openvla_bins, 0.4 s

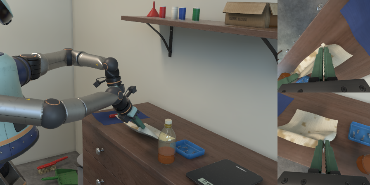R 10 138 1316, 44 55 70, 75 20 -63, 7. L -86 98 1446, 17 96 24, 13 -26 96, 2. Camera 581, 3 -96 -28

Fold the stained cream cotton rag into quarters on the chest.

123 75 108 147 133 114 23 125 73 107 127 128 129 16
